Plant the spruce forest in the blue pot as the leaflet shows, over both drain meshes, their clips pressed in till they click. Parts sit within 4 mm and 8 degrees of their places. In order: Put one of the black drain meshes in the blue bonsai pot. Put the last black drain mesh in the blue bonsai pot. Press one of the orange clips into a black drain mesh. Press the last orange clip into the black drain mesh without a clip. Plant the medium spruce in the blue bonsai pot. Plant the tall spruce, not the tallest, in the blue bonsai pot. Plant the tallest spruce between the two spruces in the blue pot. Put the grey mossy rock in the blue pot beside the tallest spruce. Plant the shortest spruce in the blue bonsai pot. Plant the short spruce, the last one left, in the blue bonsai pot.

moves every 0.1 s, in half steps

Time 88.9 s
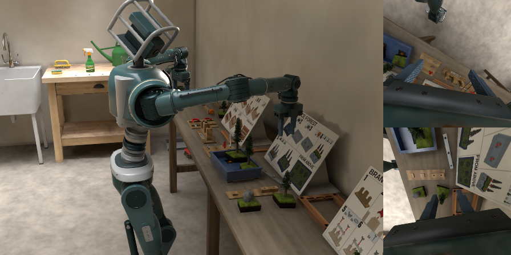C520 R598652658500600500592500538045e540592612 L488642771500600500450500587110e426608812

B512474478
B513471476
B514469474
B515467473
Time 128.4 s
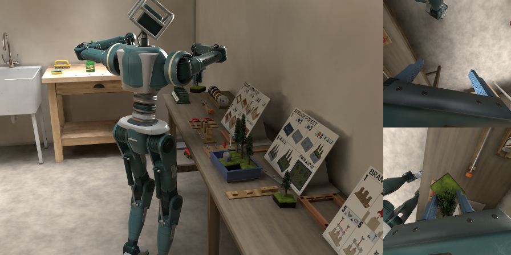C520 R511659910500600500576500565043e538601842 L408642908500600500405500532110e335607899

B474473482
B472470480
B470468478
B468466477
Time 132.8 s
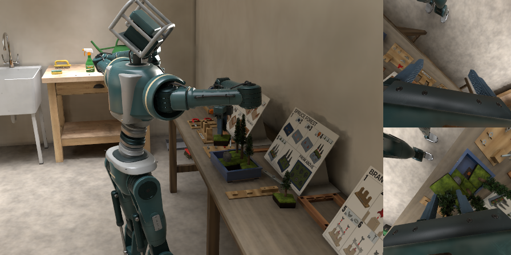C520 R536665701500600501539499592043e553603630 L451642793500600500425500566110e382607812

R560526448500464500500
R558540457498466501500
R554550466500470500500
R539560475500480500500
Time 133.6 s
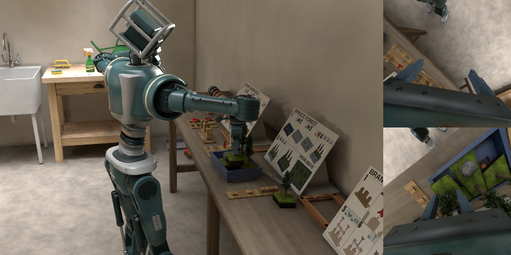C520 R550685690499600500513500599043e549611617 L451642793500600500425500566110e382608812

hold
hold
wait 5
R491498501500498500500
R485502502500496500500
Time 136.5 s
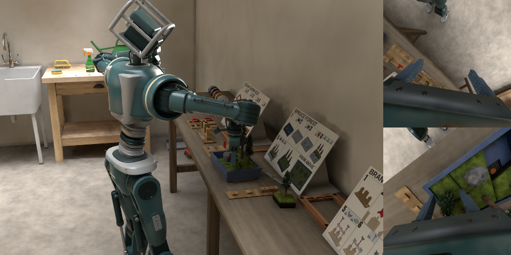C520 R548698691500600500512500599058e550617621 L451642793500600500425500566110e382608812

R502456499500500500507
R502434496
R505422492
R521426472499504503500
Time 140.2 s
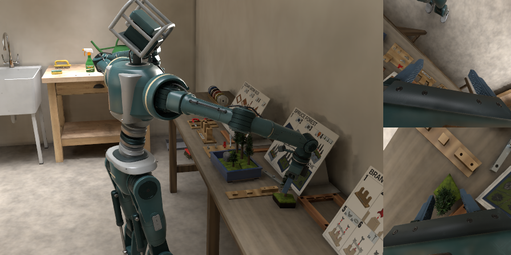C520 R595700632473595512541500591057e544619606 L451642793500600500425500566110e381607812

R500500500500500500460
R500500500500500500460
R500500500500500500490
R500496500500500500490
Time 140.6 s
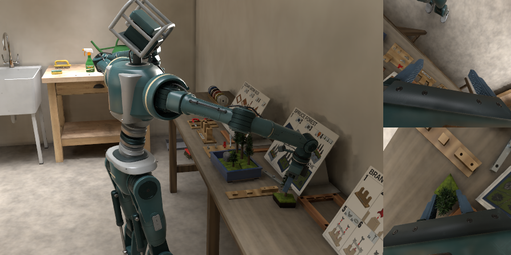C520 R595700632473595512541500591044e544619606 L451642793500600500425500566110e382607812

R500482500500500500490
R499460503500502500500
R497434506500506500500
R494416513500512500500
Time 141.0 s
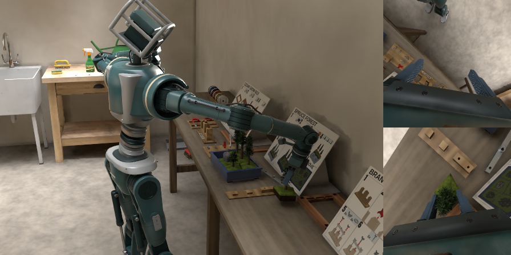C520 R595693633473596513543500591043e542616604 L451642793500600500425500566110e382607812

R488416523500522500500
R483428531500530500500
R480446537500534500500
R479458543500538500500
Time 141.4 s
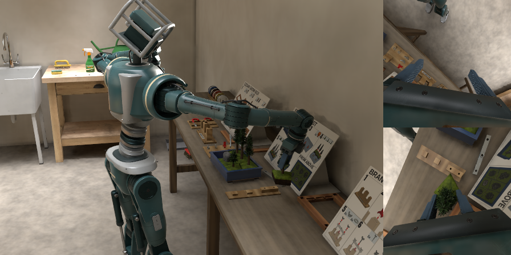C520 R591677640477596518562500578043e538611597 L451642793500600500425500566110e382607812

R478470545501540502500
R479478543501540502500
R478486541500538500500
R479490543500538500500
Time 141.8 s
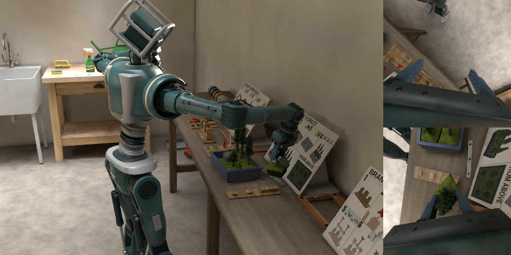C520 R588673648483596523580500560043e535610594 L451642793500600500425500566110e382607812

R476490542500540500500
R474490543501540502500
R470488541500540500500
R468488540500540500500
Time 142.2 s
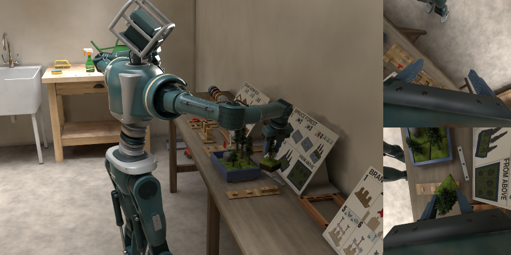C520 R581671658491596528595499531043e533610591 L451642793500600500425500566110e382607812

R463486540500540500500
R460484542501540502500
R456480540501540502500
R452478540500540500500
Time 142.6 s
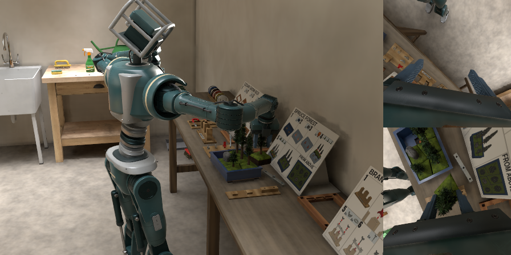C520 R573667667499596530600500503043e531609589 L451642793500600500425500566110e382607812

R443476538500538500500
R437476539500538500500
R432472538501540502500
R425468537501540502500e504486507
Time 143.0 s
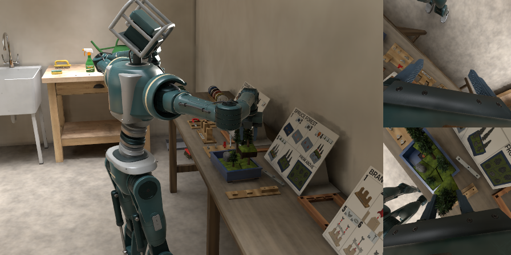C520 R561663674507595529598499478043e530609588 L451642793500600500425500566110e382607812

R425468537498540501500
R428468540498540501500
R436472542500540500500
R448474542500540500500
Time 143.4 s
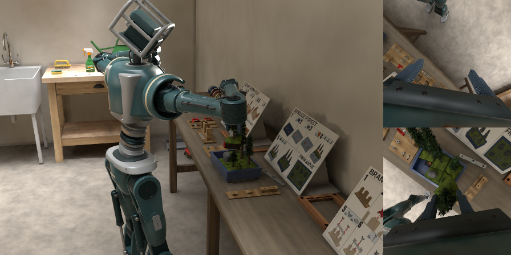C520 R545656684516596525586499448043e535605594 L451642793500600500425500566110e382607812

R456478544501540502500
R466480545501540502500e544470571
R473484548500540500500
R479486547500540500500
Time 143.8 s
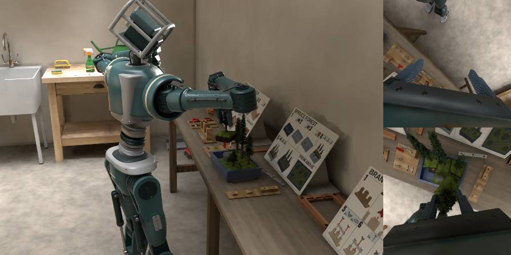C520 R538652694522596520567500426043e545600608 L451642793500600500425500566110e382608812

R485486550502540499500
R493488551502540499500
R498492552500540500500
R501494553500540500500
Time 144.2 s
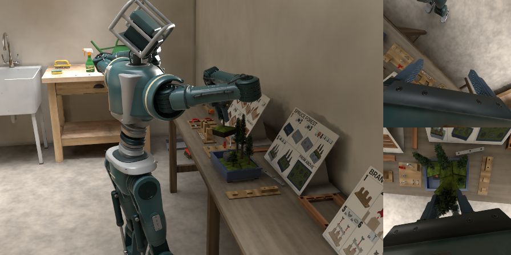C520 R537650705526596513543500410043e551595626 L451642793500600500425500566110e382608812

R504496554500540500500
R506502554500540500500
R508514553502538499500e502492578
R506526554502538499500
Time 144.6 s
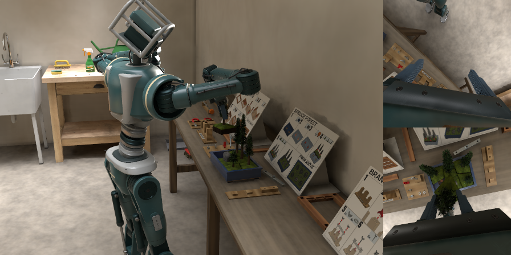C520 R538652716529596505516500401043e553593644 L451642793500600500425500566110e382608812

R505542553502536499500
R504562546500534500500
R503582537500528500500
R503596528500522500500
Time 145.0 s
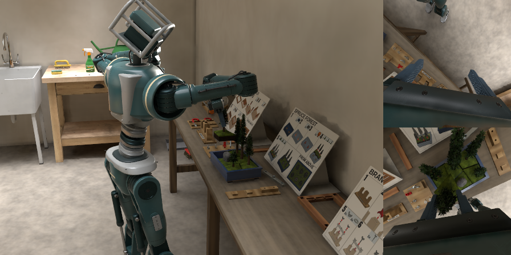C520 R539666726529596498492500400043e553599658 L451642793500600500425500566110e382608812

R501594518500514500500
R501582509
R499560503502502499500
R498542501
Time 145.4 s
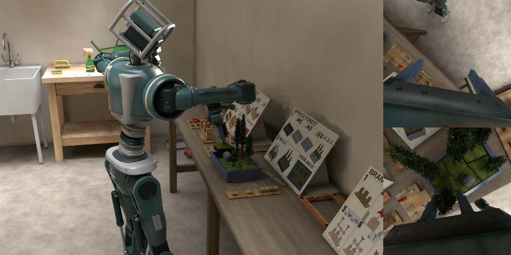C520 R539681727529596496488500401043e553609663 L451642793500600500425500566110e382608812

R498520501500500500500
R500506500
hold
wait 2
R496498500
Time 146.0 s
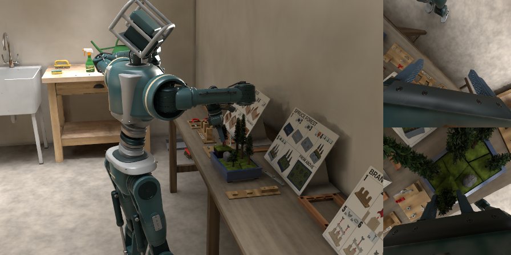C520 R539684727529596496487500401043e553610664 L451642793500600500425500566110e382608812

R492500502500498500500e500494507
R492504502
R498508501
R500512500
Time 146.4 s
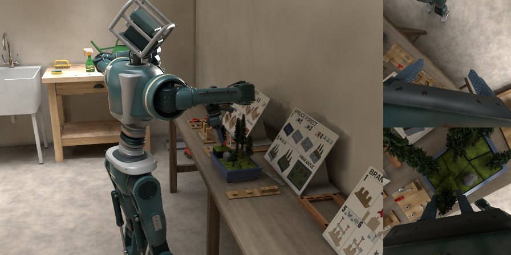C520 R538685728529596497488500401043e552610665 L451642793500600500425500566110e382607812

R500518500
R500524500
R500528500
R500528500
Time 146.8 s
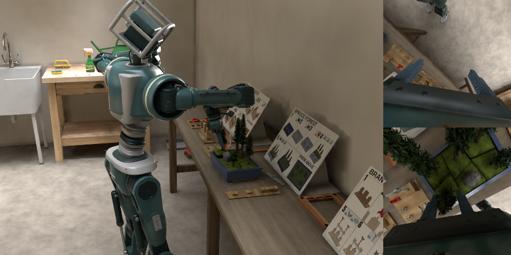C520 R538691728529596496488500401043e552613665 L451642793500600500425500566110e382607812

R498526501
R497520499
R500514500
hold
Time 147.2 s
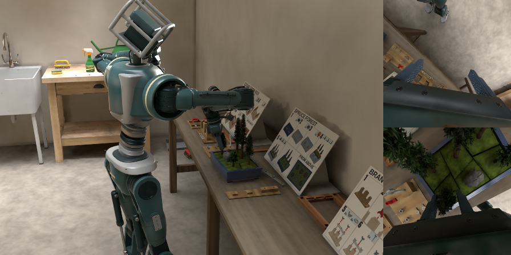C520 R538694728530595496488500401043e552616666 L451642793500600500425500566110e382607812

R500504500
hold
hold
R500500500
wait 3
R500498500 L500498500
hold
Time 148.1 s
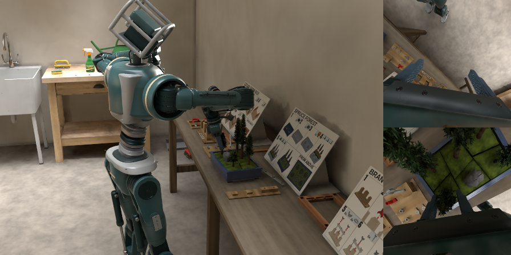C520 R538694728529595496488500401043e552616666 L451642793500600500425500566110e382607812

hold
hold
R500500500500500500515
hold
hold
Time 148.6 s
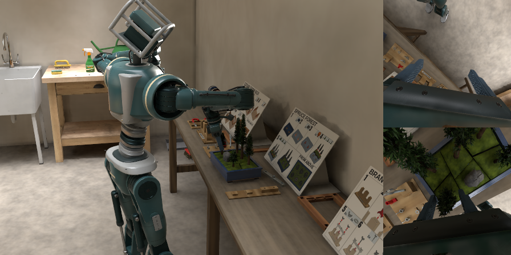C520 R538694728529596497488500401058e552616666 L451642793500600500425500566110e382607812

hold
R500496500
R500478500
R500456500500500500540
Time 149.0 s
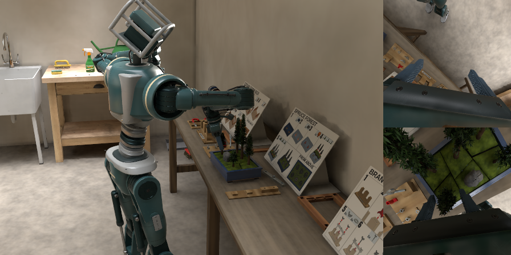C520 R538693728529596496488500401058e552615665 L451642793500600500425500566110e382607812

R499432498500500500540
R492416498500500500540
R468416498500500504536
R440432496500500507500
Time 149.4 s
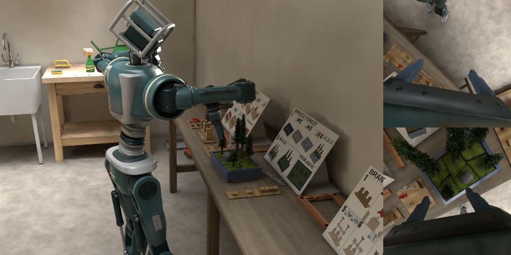C520 R535677727528596497488500401091e553607664 L451642793500600500425500566110e382607812

R414460495500500512500e493478523
R398486493501500513500e490494534
R396504489501500513500
R406512486500502512500
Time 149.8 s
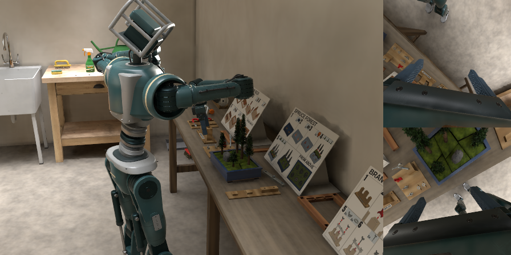C520 R515672726520598498489500401109e551605670 L451642793500600500425500566110e382607812

R426512488501502509500
R451508492501500506500
R475506494
hold
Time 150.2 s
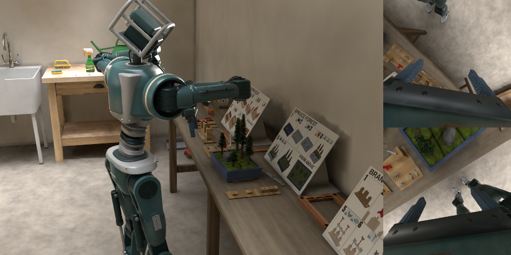C520 R504674724515599498488500401109e549608674 L451642793500600500425500566110e381607812

hold
hold
hold
hold
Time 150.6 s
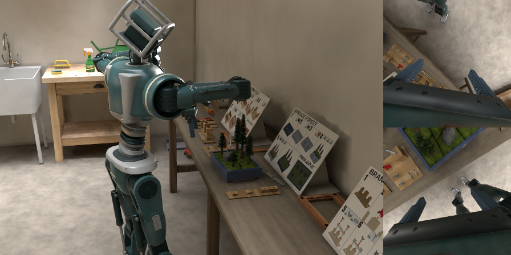C520 R504674724515599498488500401109e549608674 L451642793500600500425500566110e381607812

R501500502
hold
hold
hold
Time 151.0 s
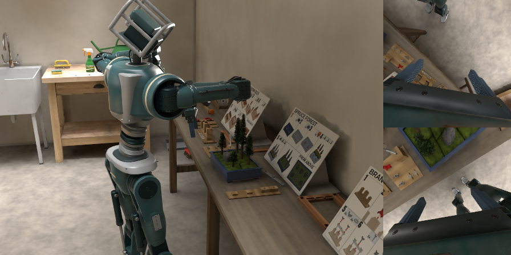C520 R504674724515599498488500401109e549608674 L451642793500600500425500566110e381607812

done
